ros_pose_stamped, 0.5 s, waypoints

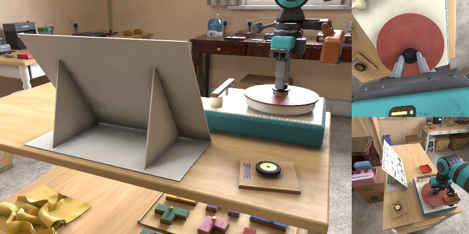R 601 11 124, 0 0 -100, -22 -97 0, 32. Camera 604 861 341, 30 -88 -36, -95 -32 -2
pose: {position: {x: 0.6006, y: 0.0107, z: 0.1245}, orientation: {x: 0.994, y: -0.112, z: 0.002, w: 0.000}}
gripper: {position: 0.0323}

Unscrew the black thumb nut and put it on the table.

pose: {position: {x: 0.6007, y: 0.0111, z: 0.1243}, orientation: {x: 0.976, y: -0.219, z: 0.001, w: 0.000}}
gripper: {position: 0.0419}
